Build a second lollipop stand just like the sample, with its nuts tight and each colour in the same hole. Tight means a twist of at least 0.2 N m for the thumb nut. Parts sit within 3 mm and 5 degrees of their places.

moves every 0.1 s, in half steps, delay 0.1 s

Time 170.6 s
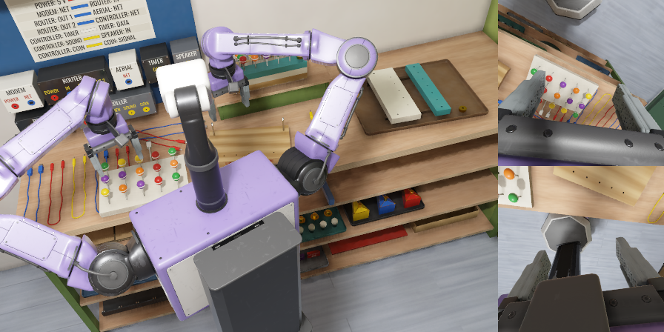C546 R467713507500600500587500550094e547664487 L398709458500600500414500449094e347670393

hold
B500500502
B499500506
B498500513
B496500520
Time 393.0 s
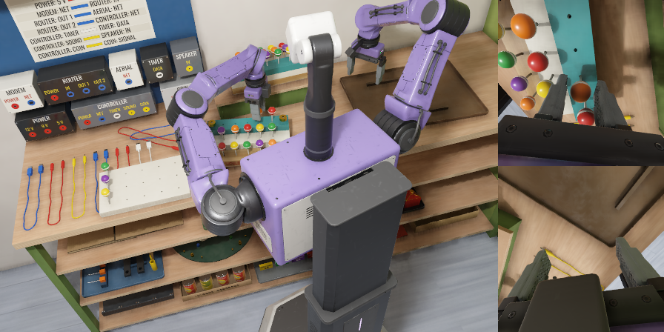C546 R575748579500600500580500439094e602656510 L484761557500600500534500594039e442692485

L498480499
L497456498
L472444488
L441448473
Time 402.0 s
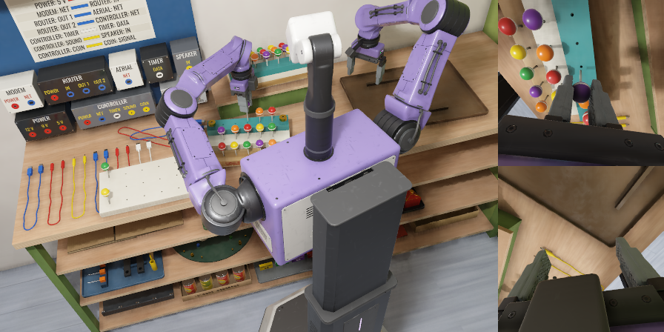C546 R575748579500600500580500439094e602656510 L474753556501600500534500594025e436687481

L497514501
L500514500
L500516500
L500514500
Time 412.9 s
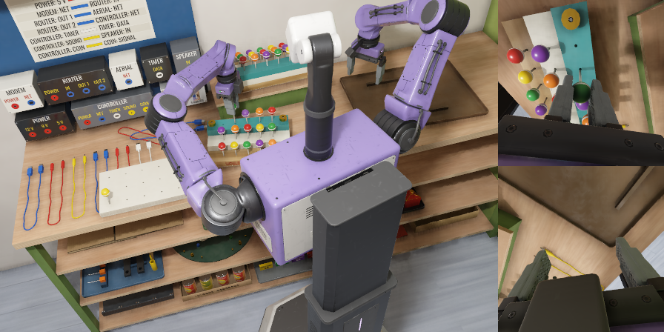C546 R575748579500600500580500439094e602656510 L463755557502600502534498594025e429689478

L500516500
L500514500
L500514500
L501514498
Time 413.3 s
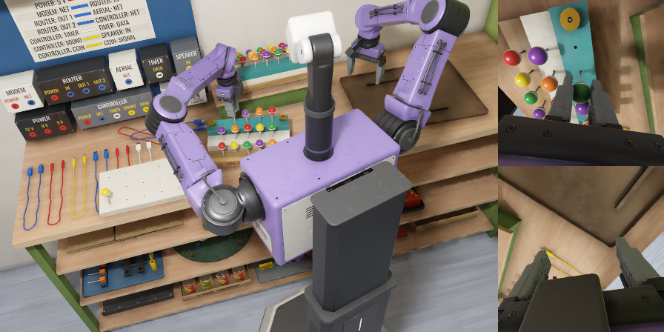C546 R575748579500600500580500439094e602656510 L463757557502600502534498594025e429690479

L501514498
L500514500
L500514500
L500516500
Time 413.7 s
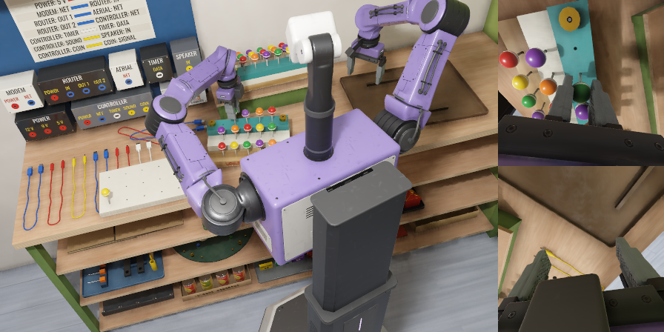C546 R575748579500600500580500439094e602656510 L463760557502600502534497594025e429691479

L498512499
L499508497
hold
hold
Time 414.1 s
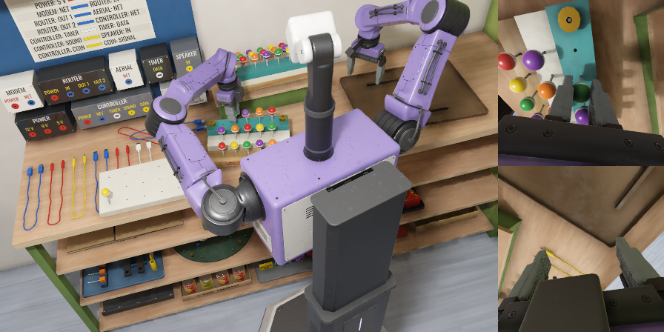C546 R575749579500600500580500439094e602656510 L463761556502600502534497594025e428692479

L500500500499500502500
hold
hold
L500500500500500500515
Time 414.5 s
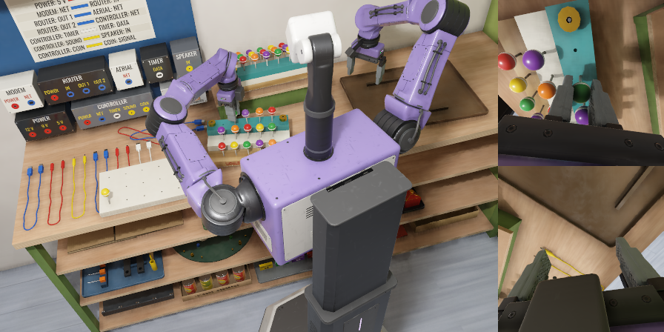C546 R575749579500600500580500439094e602656510 L463761557502600502534498594025e429692479

L500500500500500500514
hold
hold
L501496498
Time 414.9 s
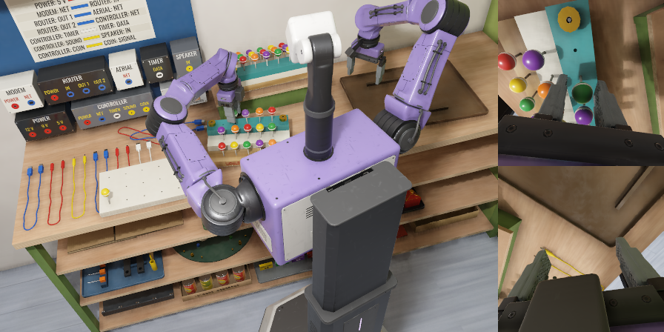C546 R575748579500600500580500439094e602656510 L463761557502600502534498594039e429692479

L499476497
L496450495
L474440482
L446446462
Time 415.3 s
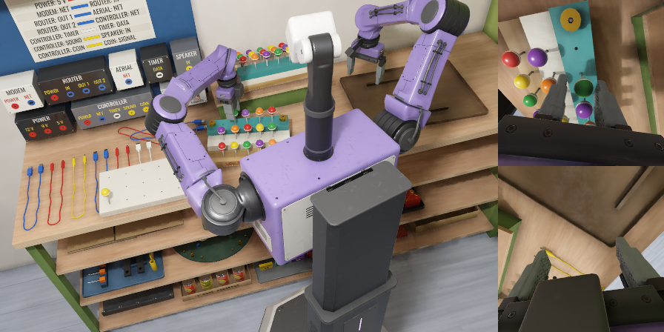C546 R575749579500600500580500439094e602656510 L461754555501600502534498594039e428688478

L411466438
L387486421e416474415
L371502411
L367510407
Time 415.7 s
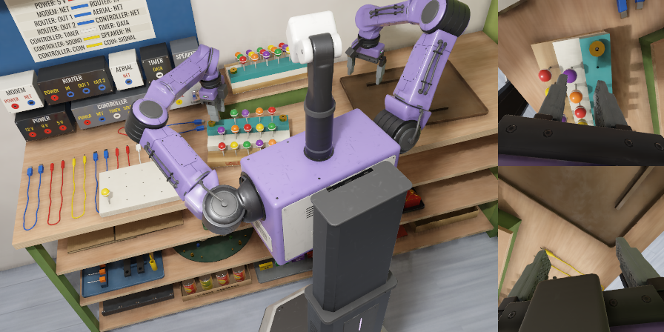C546 R575748579500600500580500439094e603656510 L445751545501600502534497594039e415684465

L367512407497500501500
L366512408
L365512407496498502500
L363510406
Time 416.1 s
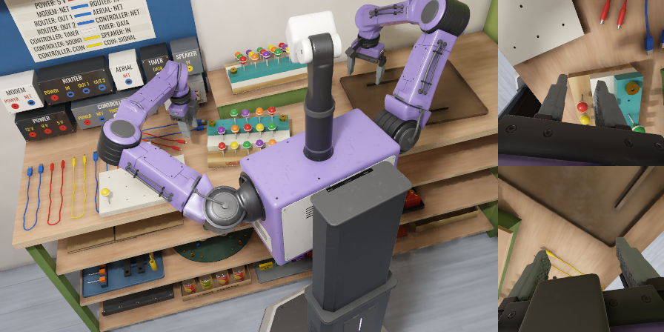C546 R575749579500600500580500439094e603656510 L420753528501600502534498594039e403685447

L364510405
L364510405
L366512406
L365512407
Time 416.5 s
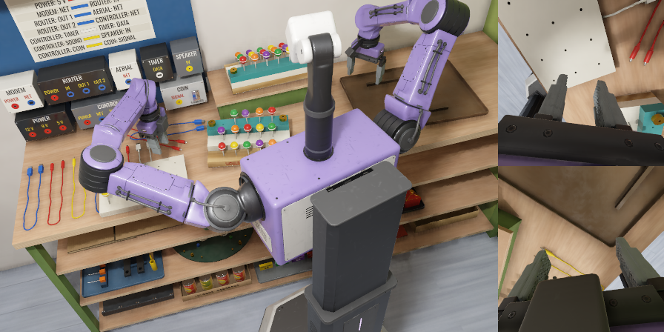C546 R575748579500600500580500439094e603656510 L401754514501600502533498594039e396688430

L365514407498500503500
L365518407
L367526407
L374534411
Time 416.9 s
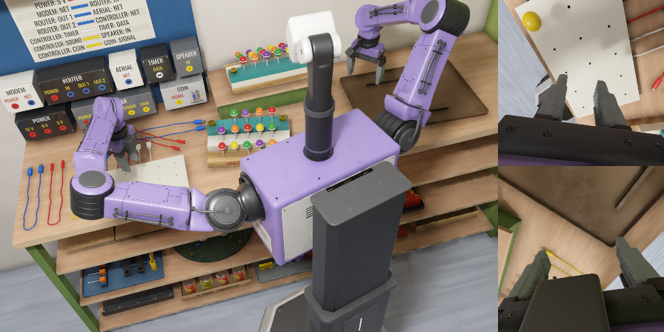C546 R575748579500600500580500439094e603656510 L379757499500600501533499594039e394693416

L392536424
L416534441
L448522463
L474512482
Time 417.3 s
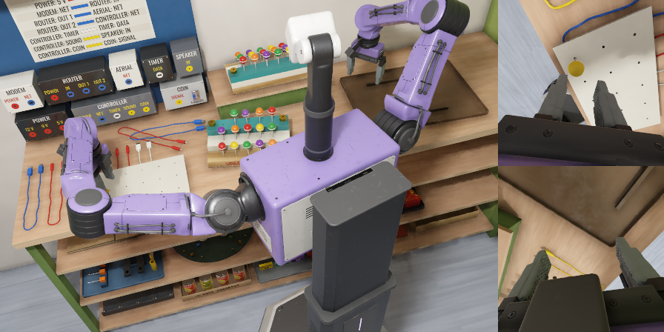C546 R575748579500600500580500439094e603656510 L363763489500600501533499594039e393697410

hold
hold
hold
L497516501
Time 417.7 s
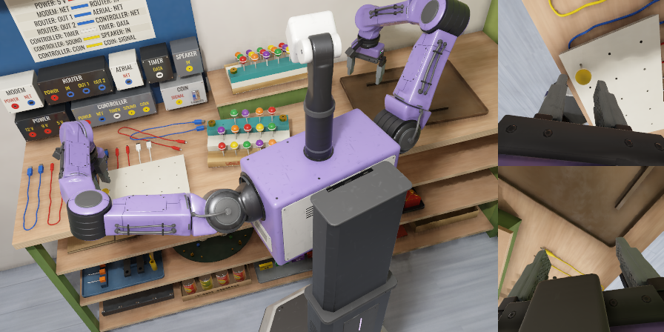C546 R575748579500600500580500439094e602656510 L362763488500600501533499594039e393698410

L496530502
L496542502
L497544501
L498542499
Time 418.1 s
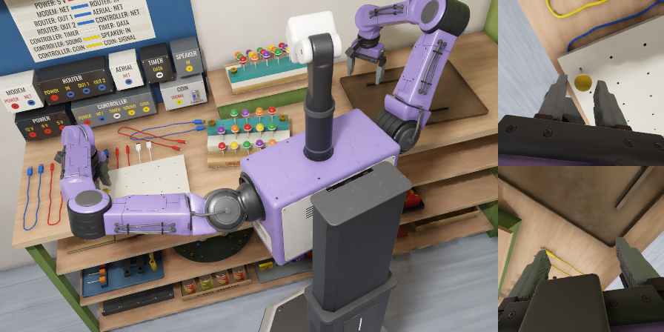C546 R575748579500600500580500439094e602656510 L362769488500600500533500594039e393699411

L500536500
L500524500
hold
L500504500
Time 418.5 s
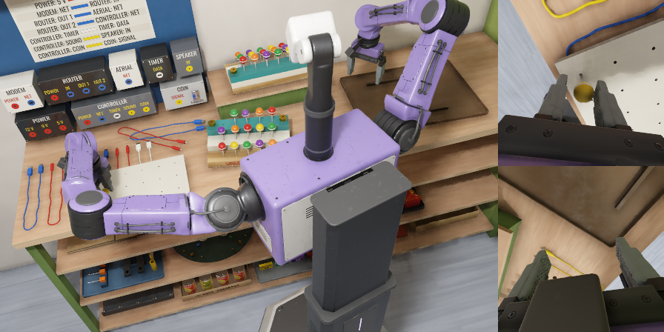C546 R575748579500600500580500439094e602656510 L362773488500600501533500594039e393700412

hold
L501500498500500500482
hold
hold
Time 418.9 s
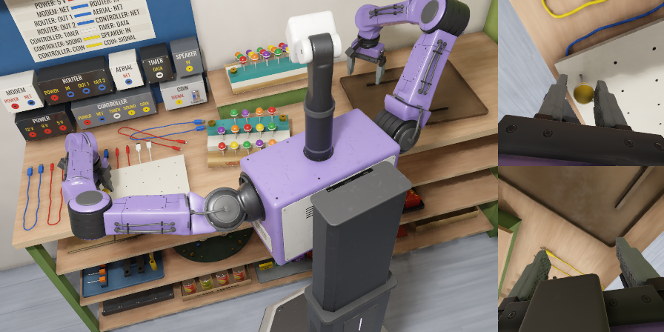C546 R575748579500600500580500439094e602656510 L362774488499600501533500594025e393700412

hold
L500498500
L500482500500500500494
L500462500
L502446501
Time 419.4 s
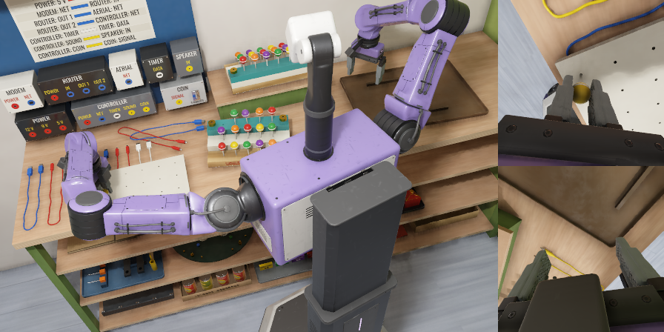C546 R575748579500600500580500439094e602656510 L362771488499600501533500594024e393700411

L502444501
L500460500
L500478500
hold
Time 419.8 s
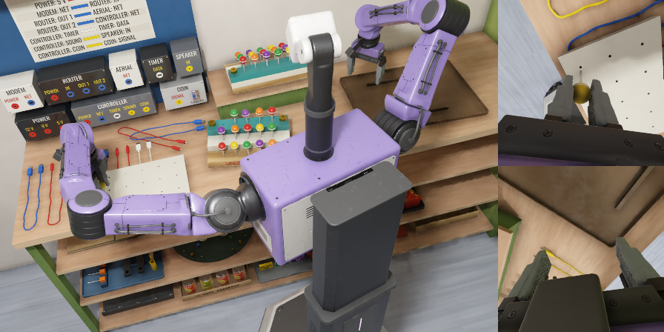C546 R575748579500600500580500439094e602656510 L362764488499600501534500594024e393698410

hold
hold
L503470499
L509438505
L533404523
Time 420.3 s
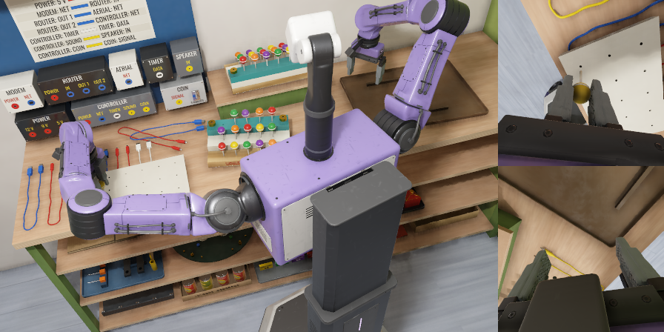C546 R575748579500600500580500439094e602656510 L362760488499600501533499594024e394697410

L560394544
L591412570497500501500
L613442588
L625468598
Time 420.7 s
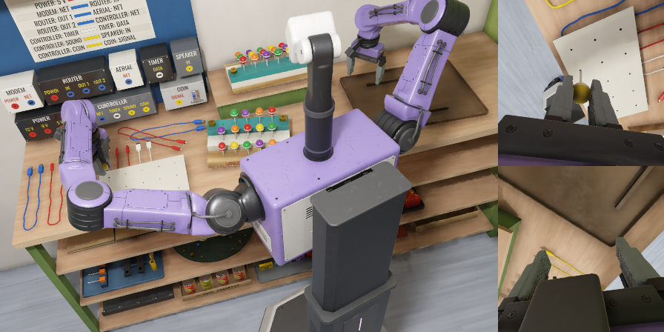C546 R575748579500600500580500439094e602656510 L372746496499600500533500594024e395689416

L633482601
L635488602
L636490603
L638492604
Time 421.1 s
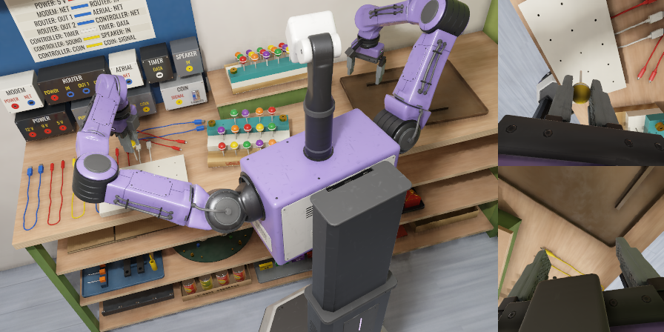C546 R575748579500600500580500439094e602656510 L396742515499600499533501594024e399683431

L638492604
L638490604499500497500
L636488603
L638488604
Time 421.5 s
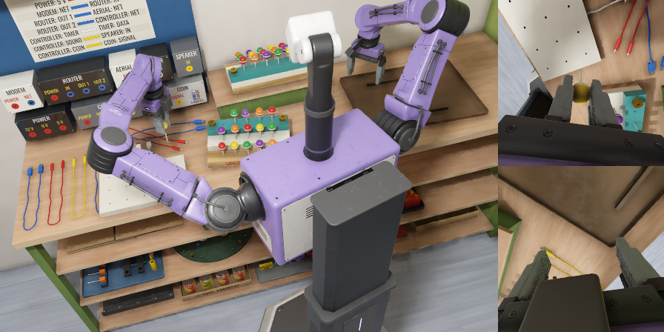C546 R575748579500600500580500439094e602656510 L419740532499600498533502594024e407679449

L638490604
L639494602
L635502597
L612528581
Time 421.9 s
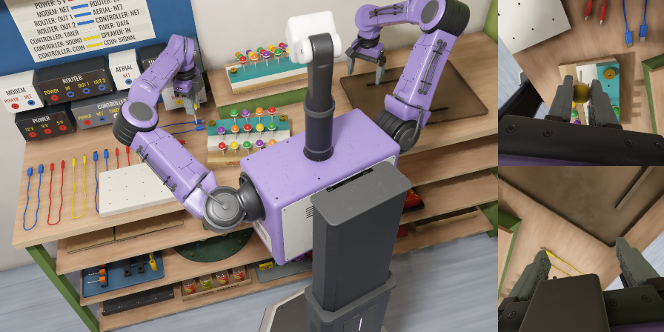C546 R575748579500600500580500439094e602656510 L439739546499600498533502594024e421680468

L584556561
L548574537
L522572518
L505550508
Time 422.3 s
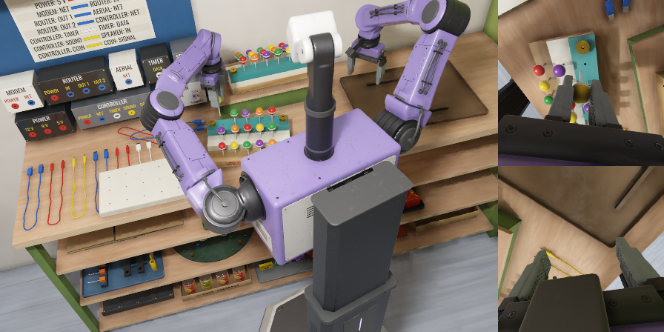C546 R575749579500600500580500439094e602656510 L453747556499600498533502594024e428686477

hold
L500510500501500498500
hold
hold
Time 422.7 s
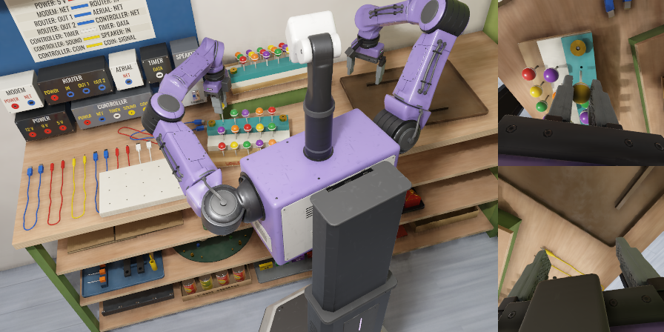C546 R575748579500600500580500439094e602656510 L453752556500600499533501594024e428687477

hold
hold
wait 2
L497500501
L494502501
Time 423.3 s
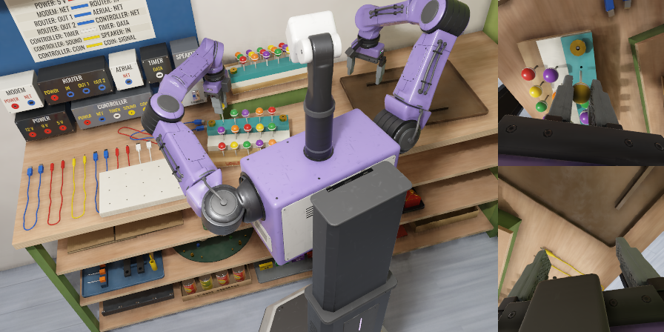C546 R575748579500600500580500439094e602656510 L453752556500600499533501594024e428687477

L493506503
L494510501
L497514501
L498514499
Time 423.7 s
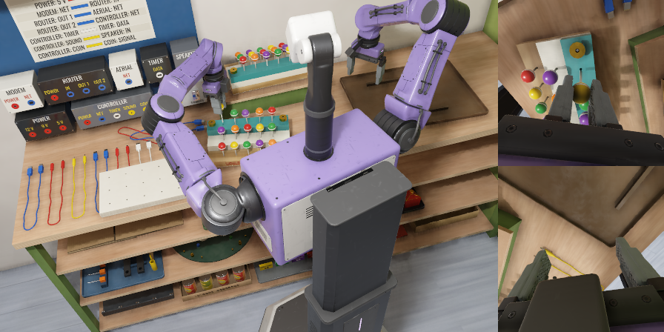C546 R575748579500600500580500439094e602656510 L452753557500600499533501594024e427688477

L500514500
L500514500
L500516500
L500516500502500501500
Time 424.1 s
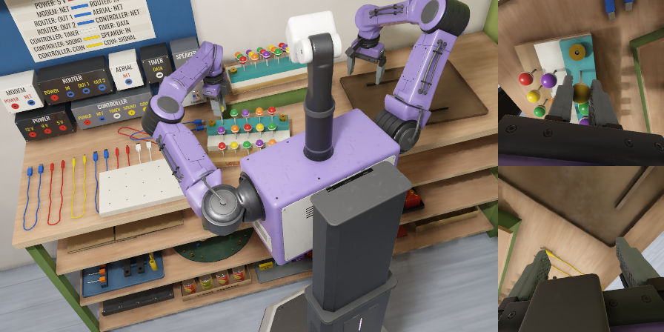C546 R575748579500600500580500439094e602656510 L452756557501600499533501594024e427689478

L498516499
L498514499
L500514500
L500514500
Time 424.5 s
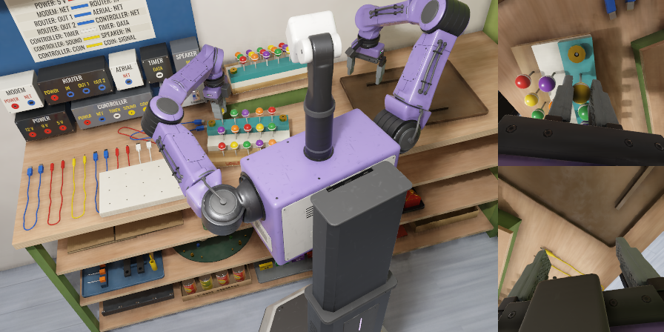C546 R575748579500600500580500439094e602656510 L452758557500600499533500594024e426690478

L500516500
L500514500
L500510500
hold
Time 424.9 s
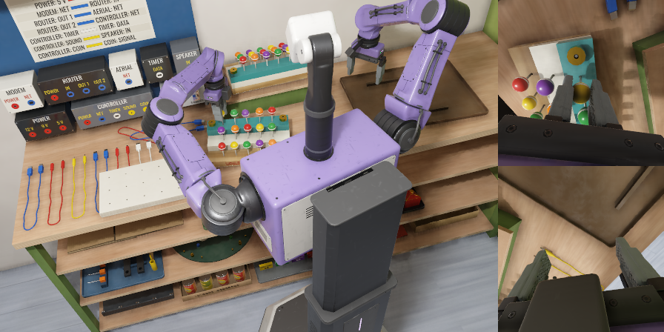C546 R575748579500600500580500439094e602656510 L452761557500600499533500594024e426692478

hold
hold
L500500500500500500515
L500500500500500500514
hold
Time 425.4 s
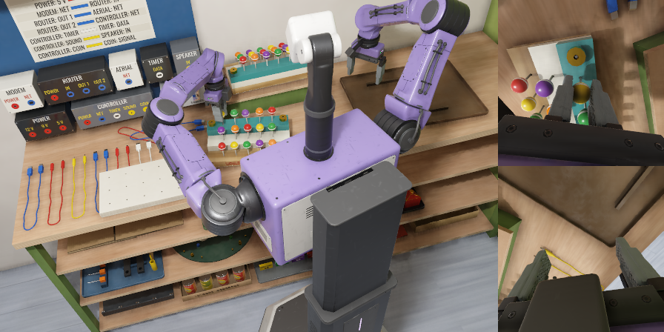C546 R575748579500600500580500439094e602656510 L452761557500600499533501594039e426692478

hold
L498494499
L498468499
L498438499
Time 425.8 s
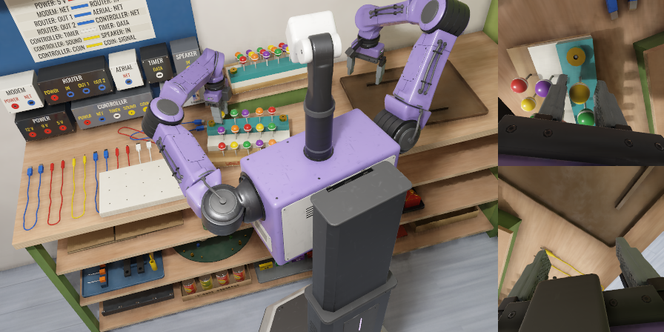C546 R575748579500600500580500439094e602656510 L452761557500600499533501594038e426691478

L499410494
L503392483500500500540
L505380458500500500540
L507374431500500500540
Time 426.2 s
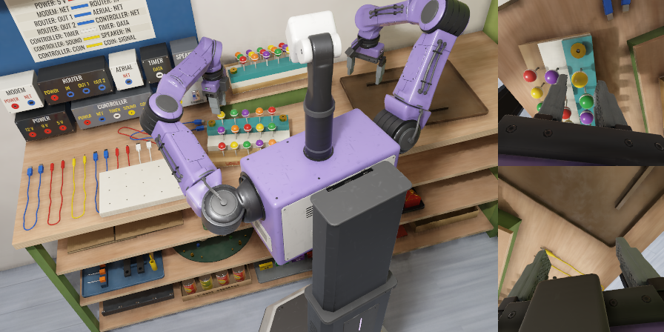C546 R575749579500600500580500439094e602656510 L452744554500600500533500594074e427683474

L509374409500500500520
L510380400
L510400412
L507426431499500502500
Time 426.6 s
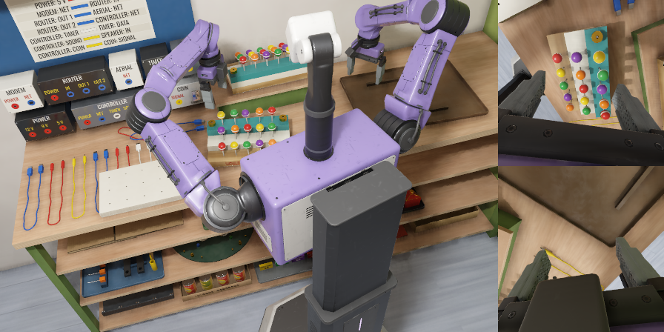C546 R575748579500600500580500439094e602656510 L453726541500600501533499594094e421671461

L505456461
L503480480
hold
hold
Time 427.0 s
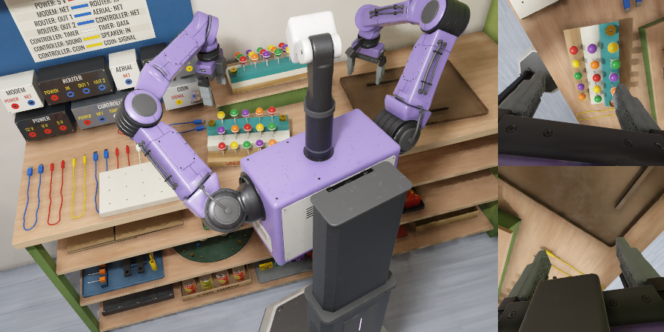C546 R575749579500600500580500439094e602656510 L454718535499600501533500594094e421668457

hold
hold
hold
hold
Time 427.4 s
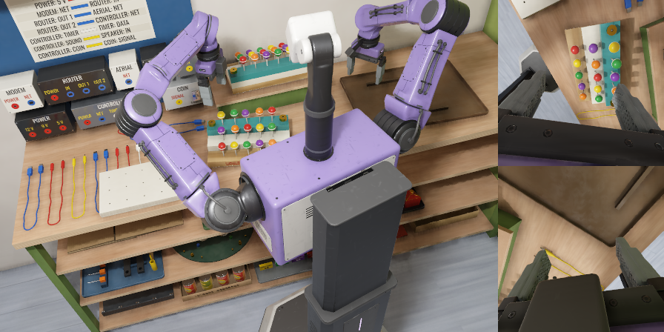C546 R575748579500600500580500439094e602656510 L454718534499600500533500594094e421668457

hold
hold
hold
hold
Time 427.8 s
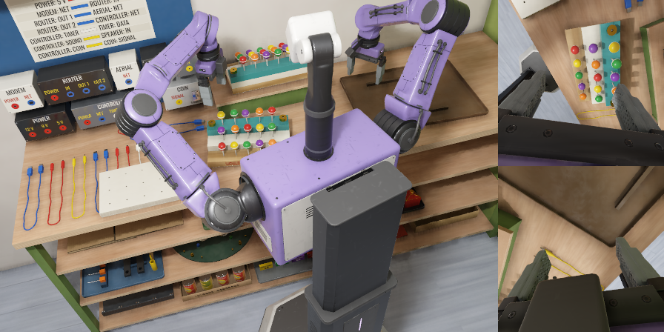C546 R575748579500600500580500439094e602656510 L454718535499600500533500594094e421668457

done
